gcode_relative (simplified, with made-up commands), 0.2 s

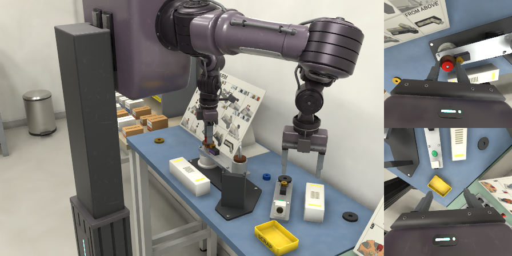R 337 -332 207, 0 0 -100, 63 -78 0, 78. L 385 139 117, 0 1 -100, -45 -89 -1, 38. Base. Camera -475 -977 772, 53 75 -40, 82 -58 -1

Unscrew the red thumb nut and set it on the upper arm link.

T2 G91 G1 X0.0 Y0.3 Z0.2 A0.0 B0.1 C-22.6 S37.9
